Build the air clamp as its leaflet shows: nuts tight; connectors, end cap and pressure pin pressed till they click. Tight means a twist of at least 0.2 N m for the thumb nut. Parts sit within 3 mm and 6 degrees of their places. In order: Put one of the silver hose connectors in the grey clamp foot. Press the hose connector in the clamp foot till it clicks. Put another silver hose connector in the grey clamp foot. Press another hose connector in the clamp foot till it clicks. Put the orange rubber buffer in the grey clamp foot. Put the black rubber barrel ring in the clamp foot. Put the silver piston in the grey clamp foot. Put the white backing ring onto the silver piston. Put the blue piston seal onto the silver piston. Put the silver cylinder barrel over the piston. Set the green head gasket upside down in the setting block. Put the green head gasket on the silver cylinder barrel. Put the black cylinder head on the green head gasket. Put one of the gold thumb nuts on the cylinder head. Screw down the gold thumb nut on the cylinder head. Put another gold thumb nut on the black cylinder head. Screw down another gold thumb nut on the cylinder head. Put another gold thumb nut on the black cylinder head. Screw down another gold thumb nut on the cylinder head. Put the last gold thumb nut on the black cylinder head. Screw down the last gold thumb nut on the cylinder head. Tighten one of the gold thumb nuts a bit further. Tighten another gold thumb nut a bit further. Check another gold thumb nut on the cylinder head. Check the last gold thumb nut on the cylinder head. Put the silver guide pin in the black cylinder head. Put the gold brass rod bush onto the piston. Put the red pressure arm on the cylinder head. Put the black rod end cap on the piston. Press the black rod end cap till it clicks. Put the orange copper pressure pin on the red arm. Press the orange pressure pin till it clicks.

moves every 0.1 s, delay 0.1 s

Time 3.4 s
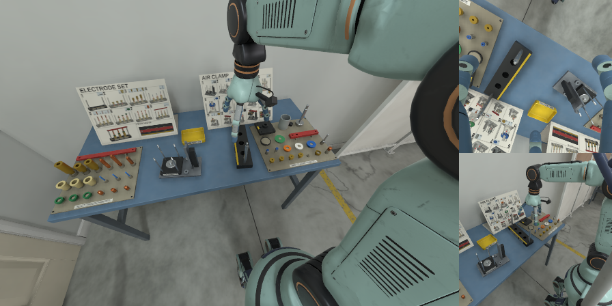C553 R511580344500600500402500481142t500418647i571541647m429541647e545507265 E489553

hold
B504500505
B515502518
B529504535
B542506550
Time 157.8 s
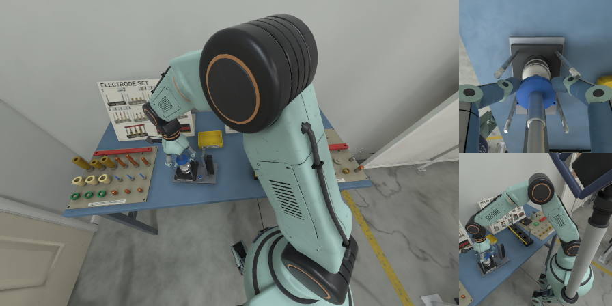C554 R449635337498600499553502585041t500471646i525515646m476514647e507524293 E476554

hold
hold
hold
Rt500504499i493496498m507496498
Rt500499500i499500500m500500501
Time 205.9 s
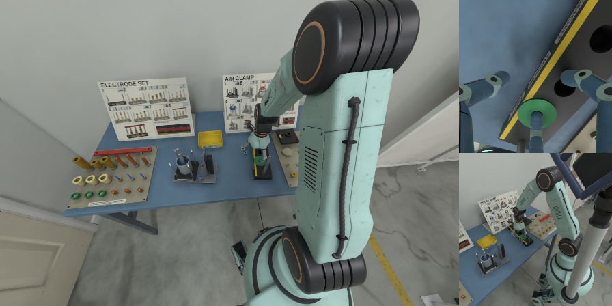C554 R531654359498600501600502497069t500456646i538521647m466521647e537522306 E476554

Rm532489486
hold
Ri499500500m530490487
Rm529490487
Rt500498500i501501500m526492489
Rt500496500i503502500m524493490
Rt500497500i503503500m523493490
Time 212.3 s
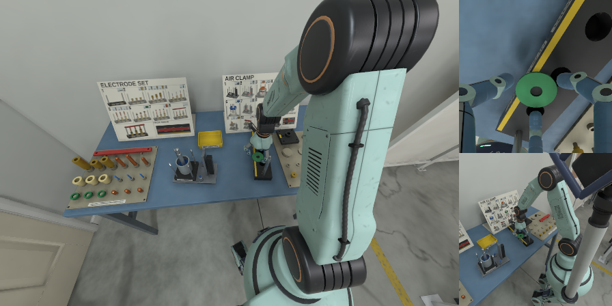C554 R534653356500600501600500497062t500461647i534520647m466520647e538520303 E476554

R501504499
hold
hold
hold
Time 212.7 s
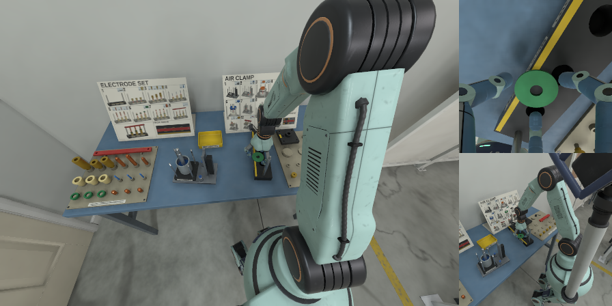C554 R534654355500600500600500497065t500460647i535520646m465520647e538521304 E476554

R500502501
R500503501
R501503501
R501503500
R500502500
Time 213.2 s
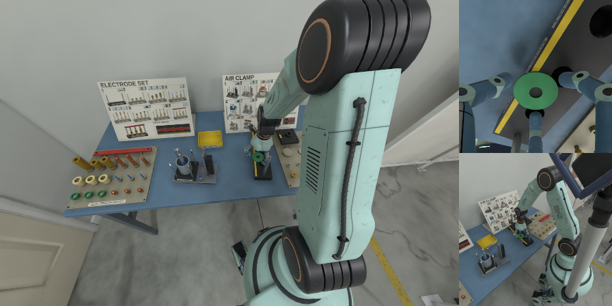C554 R534655356500600500600500497065t500460647i535520646m465520647e538521305 E476554

R500502500
R500502500
R500502500
hold
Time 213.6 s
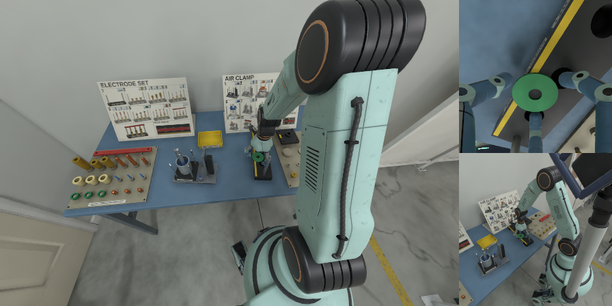C554 R534656356500600500600500497065t500460647i535520646m465520647e538522306 E476554

hold
hold
Rt500506500i496498501m505497500
hold
Rt500506500i496497500
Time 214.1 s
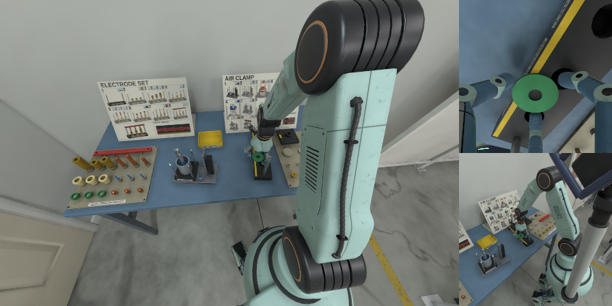C554 R534656356500600500600500497057t500464647i533519647m468519647e538522306 E476554

Rt500506500i495497500m505497500
Rt500503499i497498499m502498499
Rt500505498i493496498m507496498
Rt500507497i490494497m510494497
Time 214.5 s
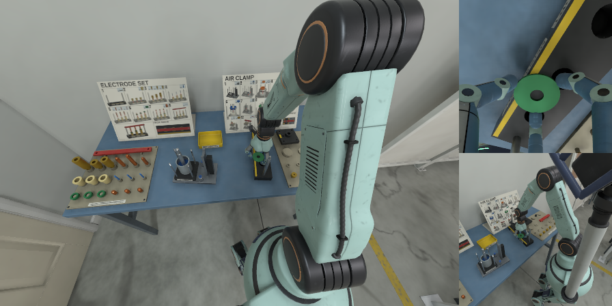C554 R534656356500600500600500497054t500466647i532518647m469518647e538522306 E476554

hold
Ri491495497m509495497
hold
hold
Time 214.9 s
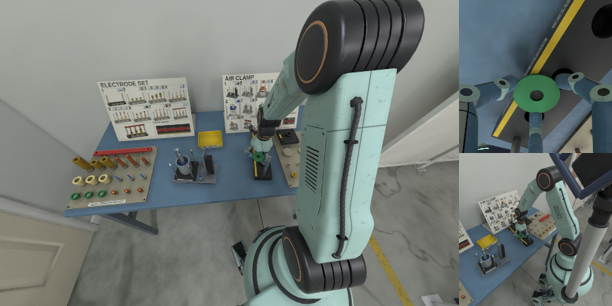C554 R534656356500600500600500497053t500467646i531518647m470517646e538522306 E476554

hold
R500499500
R500498501
R500496501
R500495500
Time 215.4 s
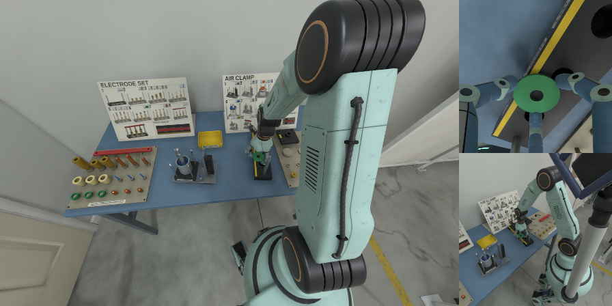C554 R534656356500600500600500497053t500467646i531518646m470517646e538522306 E476554

R500496500
R500496500
hold
hold
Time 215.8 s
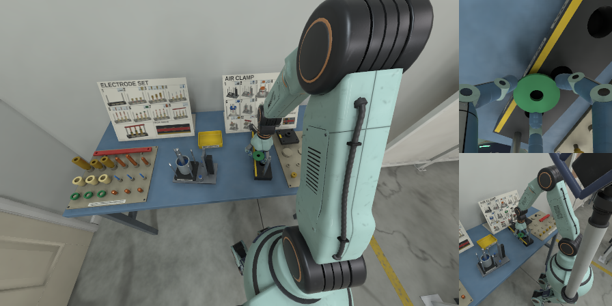C554 R534654356500600500600500497053t500467646i531518646m470517646e538521304 E476554

hold
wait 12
Ri491496498m508494498
hold
hold
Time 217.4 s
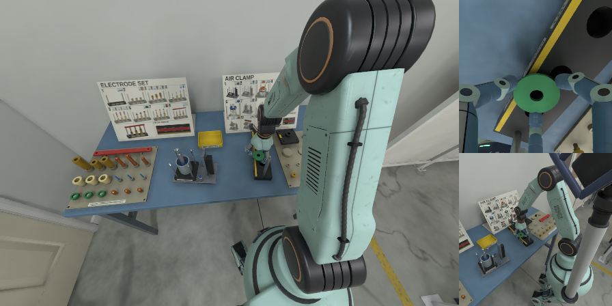C554 R534654356500600500600500497053t500467646i531518646m470517646e538521304 E476554

hold
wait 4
R499496500
R498491500
R497485500
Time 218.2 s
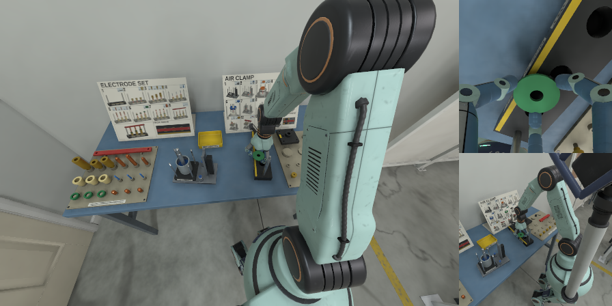C554 R534653356500600500600500497053t500467646i531518646m470517647e538520304 E476554

R495481501
R493477500
R490474500500498500500
R486473500500494500500m509495497
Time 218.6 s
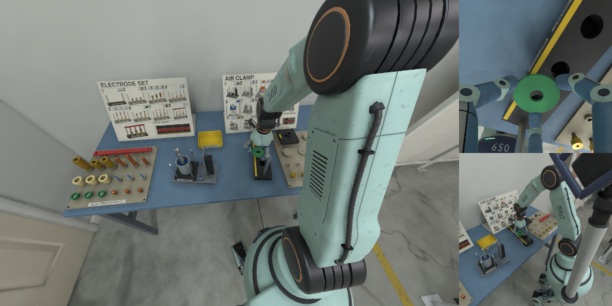C554 R532644356500600501600500497053t500467646i531518646m470517647e538516296 E476554

R482473500499491500500
R479472501499489500500
R477472501500488500500
R476472501500488500500
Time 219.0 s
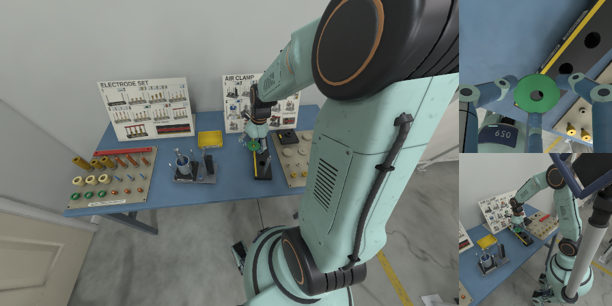C554 R525633356500600500600500509053t500467646i531518647m470517646e537514291 E476554

R476472500499488500500
R476472500499488500500
R475473500500489501500
R474477498500489501500
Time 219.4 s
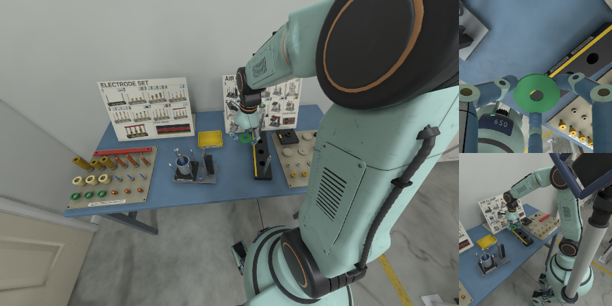C554 R514620356501600500596499527053t500467646i531518647m470517646e536512285 E476554

R473481495499488500500
R471487493499488500500
R468493491500488501500
R468496489500488501500
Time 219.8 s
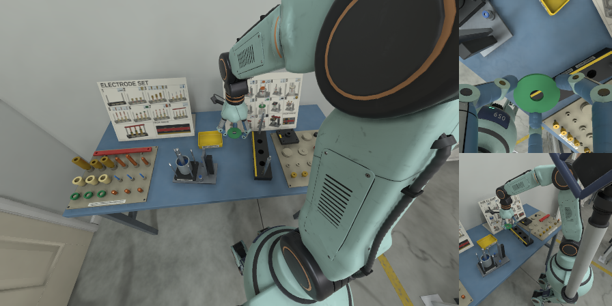C554 R502612354501600500590500544053t500467646i531518647m470517646e534511283 E476554

R467496488500489501500
R466497489500489501500
R466498489500488501500
R466499489500488501500
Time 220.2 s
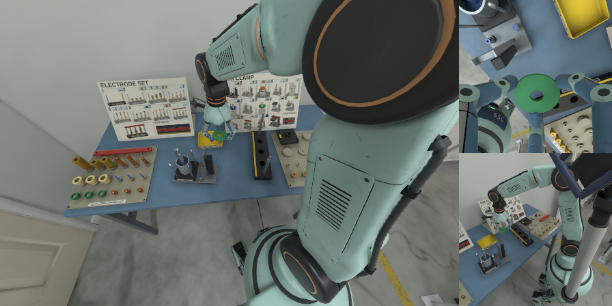C554 R487610349500600500581500559052t500467646i531518647m470517646e530511282 E476554

R466499489499488501500
R465497490500488501500
R465497490500488501500i492494498m509496498
R466497489500489501500
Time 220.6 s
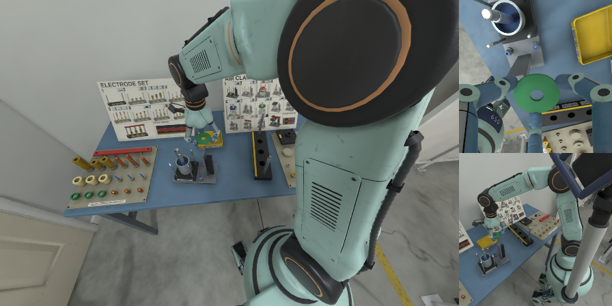C554 R472609344499600500568500573052t500467646i531518647m470517646e525513284 E476554

R467498488500489501500
R471500490500491501500
R475501492500493501500
R479502494i490496497m508495497
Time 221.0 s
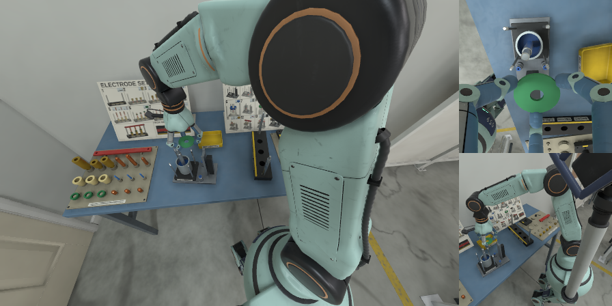C554 R458609339499600500556500583052t500467646i532517647m471518646e519515285 E476554

R482504495
R486506497
R490506498
R495506500
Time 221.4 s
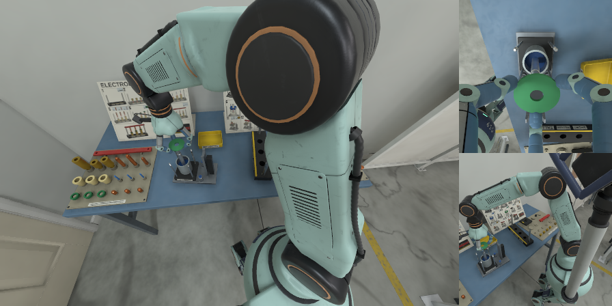C554 R450610337498600500553501585052t500467646i531518646m471518646e515517286 E476554

R499506501
hold
hold
hold
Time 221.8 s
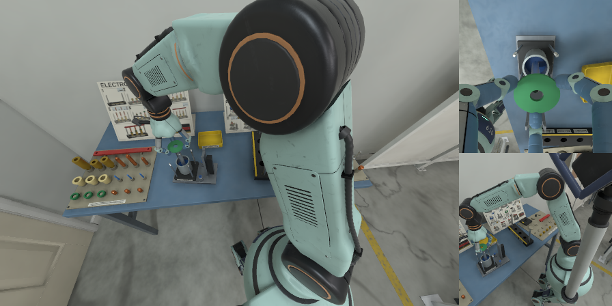C554 R449613337498600500553501585052t500467646i531518646m471518646e513518287 E476554

R500501499
R501503498
R501505498
R501506499
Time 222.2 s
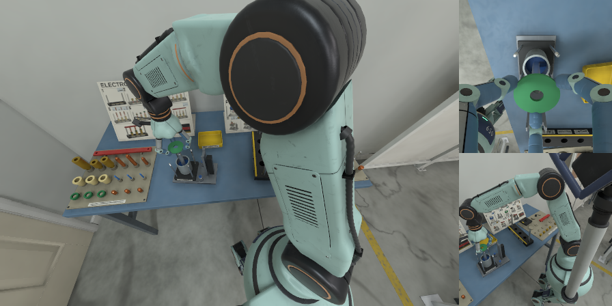C554 R449613337498600500553501585052t500467646i531518646m471518646e514518287 E476554

R501507499
R501507499
R500507500
R499508500
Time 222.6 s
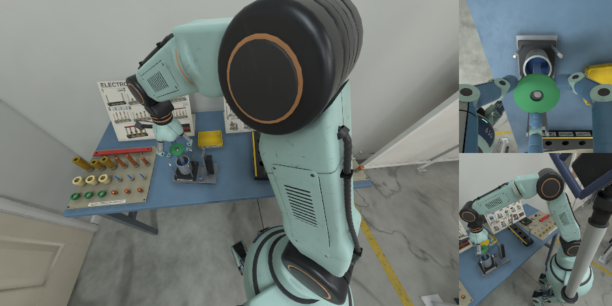C554 R449616336498600500553501585052t500467646i531518646m471518646e513518287 E476554

R499509500
R499508499
R500506499
R501504499
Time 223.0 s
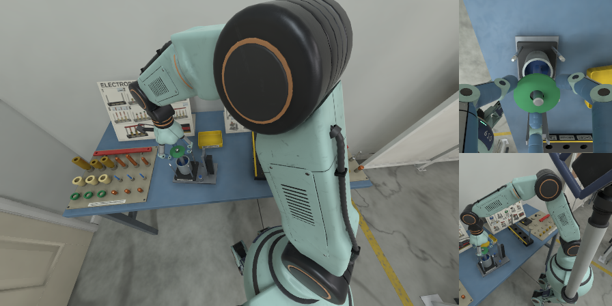C554 R449620336498600500553501585052t500467646i531518646m471518646e512519288 E476554

R501503500
R500503500
hold
hold
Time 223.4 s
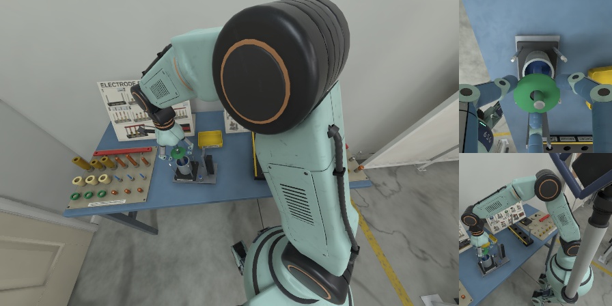C554 R449621336498600500553501585052t500467646i531518646m471517646e512519288 E476554

hold
R500500501
R501500502
R500500502
R500500501i491496498m508494498
hold
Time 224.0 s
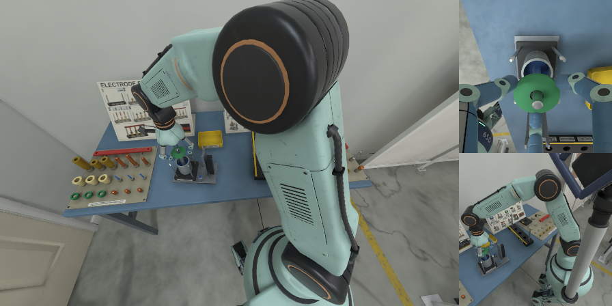C554 R449621336498600500553501585052t500467646i531518646m471517646e512520289 E476554

hold
R500501500
R500502500
R499503500
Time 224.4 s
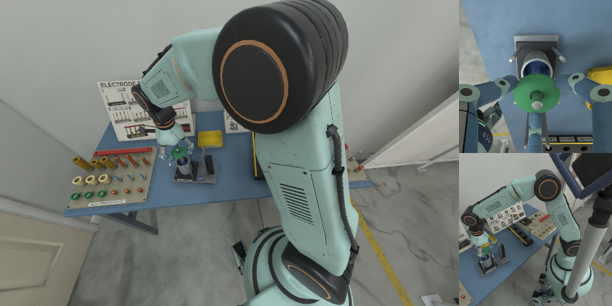C554 R449622336498600500553501585052t500467646i530518646m470517646e512520289 E476554

R499503500
R500502501
R501502501
R501503500m510495497
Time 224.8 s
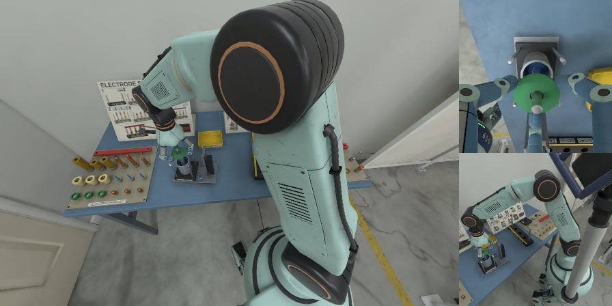C554 R449623337498600500553501585052t500467646i530518646m470517646e511520289 E476554

R500503500
R500503500
R501504500
R501504500
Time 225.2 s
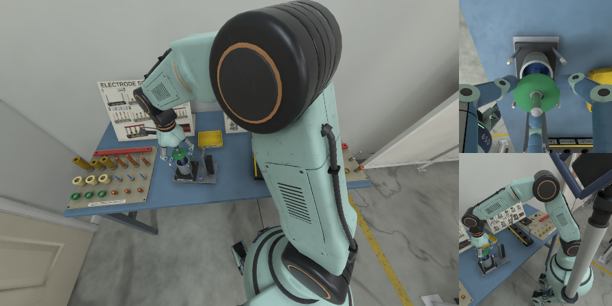C554 R449624337498600500553501585052t500467646i531518646m470517646e511520289 E476554

R501504499
R501504499
R500503500
hold
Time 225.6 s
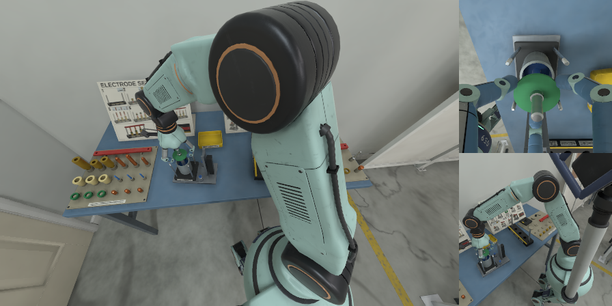C554 R449626336498600500553501585052t500467646i531518647m470517646e510521290 E476554

hold
hold
R500502500
R500503500
R500505500
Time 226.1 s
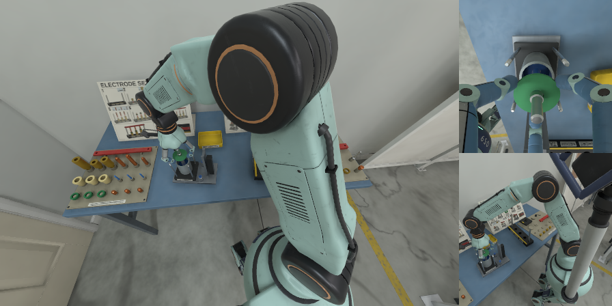C554 R449626337498600500553501585052t500467646i531518647m470517646e510521290 E476554

R500507500
R501509500
R501509500
R500509500
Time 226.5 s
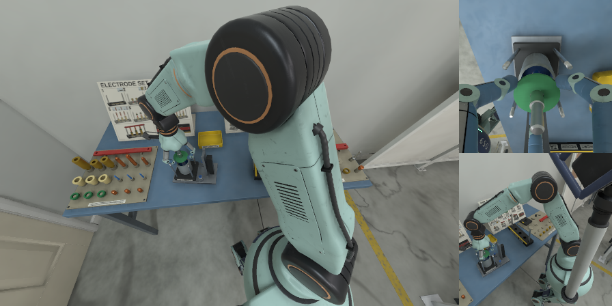C554 R449630337498600500553501585052t500467646i531518647m470517646e509522291 E476554

R499510500
R500509500
R500508500
R500507500
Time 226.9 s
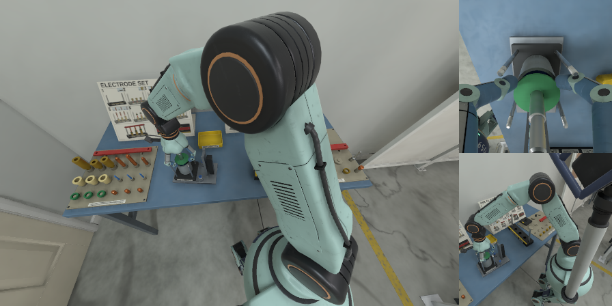C554 R449633337498600500553501585052t500467646i531518647m470517646e508523292 E476554

R500506500
R500505500
R500504500t500506499i492494498
hold
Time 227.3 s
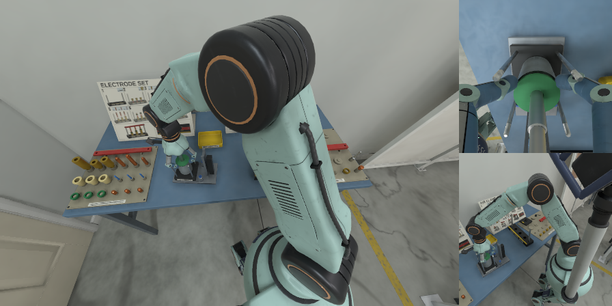C554 R449636337498600500553501585052t500467646i531518647m471517646e507524293 E476554

hold
hold
Rt500503499i496498499m504498499
Rt500500499i499500500m499500500
Rt500498500i502501500m498501500
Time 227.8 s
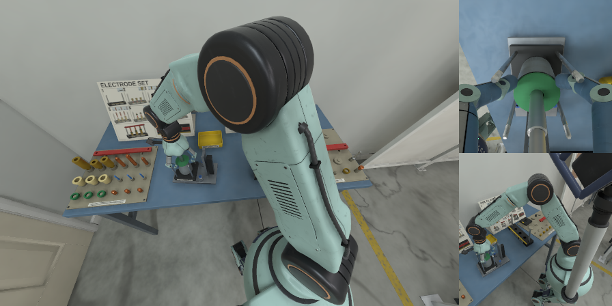C554 R449637337498600500553501585053t500467647i531518647m471518646e507524293 E476554

Rt500496500i504502500m496502500
Rt500489500i508505500m492505500
Rt500491500m493504500
Ri503502500
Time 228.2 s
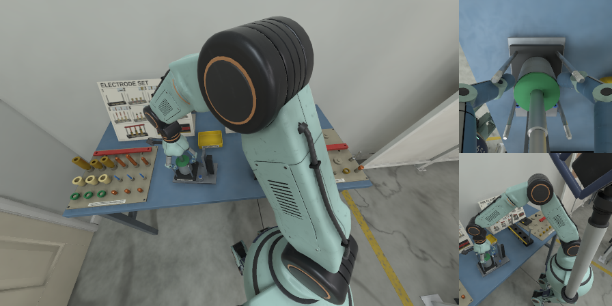C554 R449637337498600500553501585063t500461647i535520647m467520646e507524293 E476554

hold
hold
hold
R499497500
R499492500
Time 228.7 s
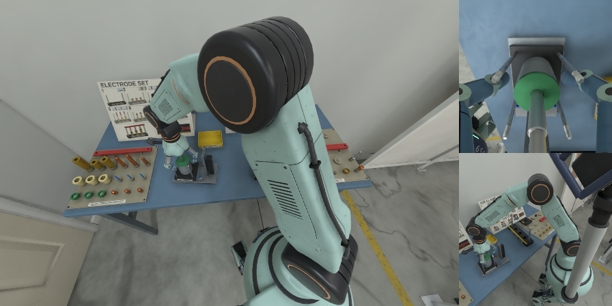C554 R449637337498600500553501585072t500456647i539522647m462522646e507524293 E476554

R500487500
R501482500
R501476500
R501471500
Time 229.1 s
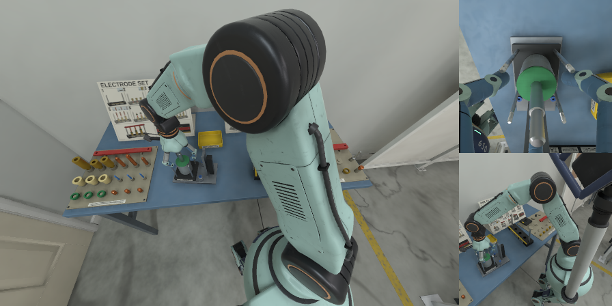C554 R449630337498600500553501585072t500456647i538522647m462522646e509522291 E476554

R500467501
R500465501
R499467500
R500474499
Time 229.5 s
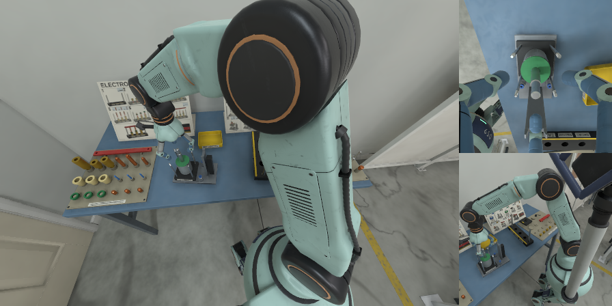C554 R449614337498600500553501585072t500456647i538522647m462522646e514518287 E476554

R500482500
R500492500
hold
hold
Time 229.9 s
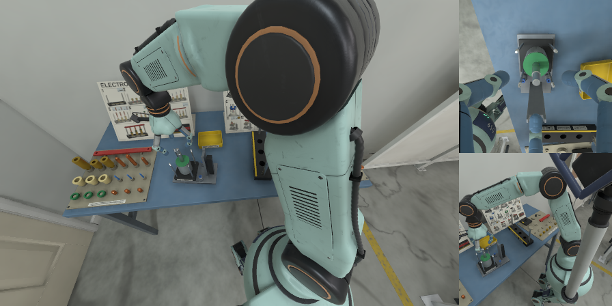C554 R449609337498600500553501585072t500456647i538522647m462522646e515517286 E476554

R506501503t500506500i495497500m505497500
R513501506500499500500t500502500i497499500m502498500
R522501509t500509498i488493497m511493498
R531500512500499500500t500505500i495497500m504497500
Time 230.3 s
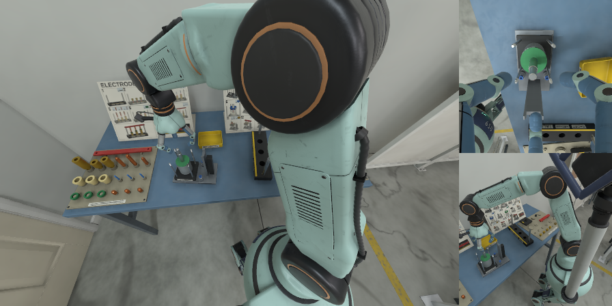C554 R455609339498600500552501585062t500460646i533519646m466519646e518516286 E476554

R540499515i496498501m503498501
R546498517500499499500t500503501i498499501m502499501
R550499519500498499500i496498499m504498499
R551500519500498499500t500512497i485491495m515491495
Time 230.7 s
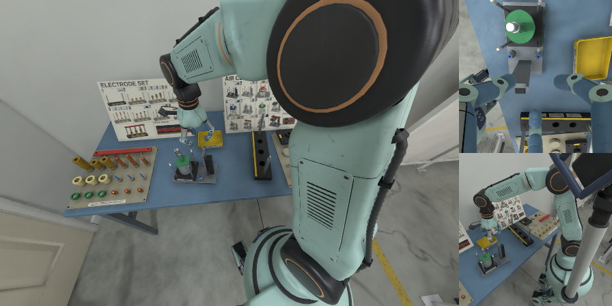C554 R471609345498600500551501586052t500465647i529517647m470517646e524514285 E476554

R552500518t500504499i495497499m505497499
R553501517500499499500t500499501i503502502m497502502
R552501516500498499500m493504503
R551502517t500497501
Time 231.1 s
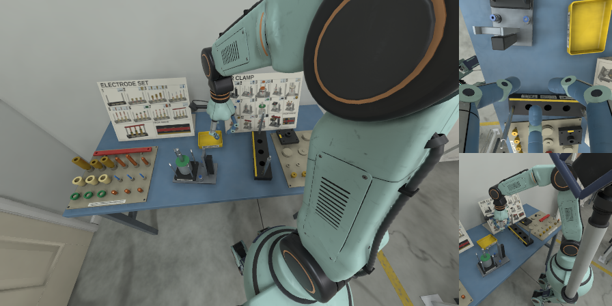C554 R494609353498600500549501587042t500469646i524514646m475514646e532511283 E476554

R550501518500499498500
R549499518500499498500
R549499518500498499500
R549500518
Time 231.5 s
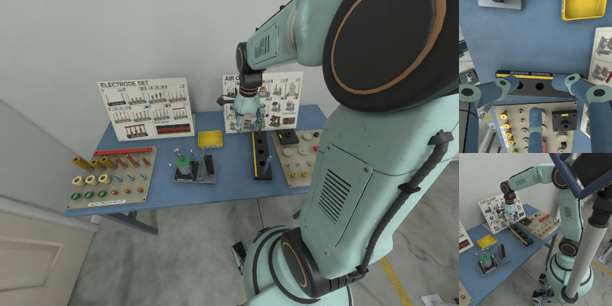C554 R519609362499600499546501589048t500468647i527516647m472516647e537511285 E476554

R549503520501498498500
R550507522501498498500
R548512522500498499500
R546516521500498499500
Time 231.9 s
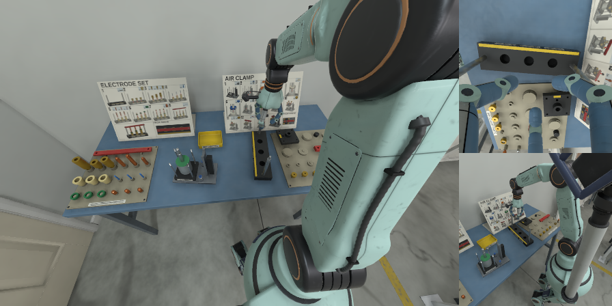C554 R538611370499600500544501590048t500468647i527516647m472516647e541513290 E476554

R545517521501497499500
R545517522501497499500
R546518522500497499500
R546520522500497500500
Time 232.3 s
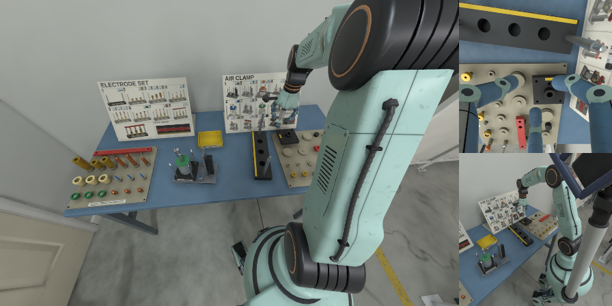C554 R558618379500600499540501591048t500468647i527516647m472516647e546518300 E476554

R541522520501498500500
R535524518501498499500
R523528513
R513532510
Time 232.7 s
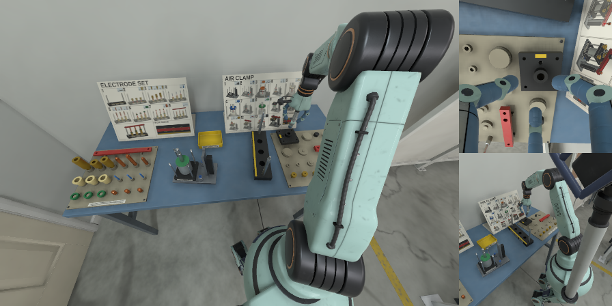C554 R576630388500600499537501593048t500468647i527516647m472516647e555528314 E476554

R507532507
R504530505
R502526503
R501524501
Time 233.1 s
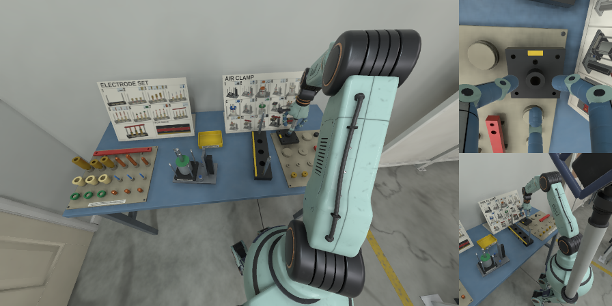C554 R578642390500600500537500593048t500468647i527516647m472516647e557533319 E476554

R500520499
R500517499
R500513500
R500509500
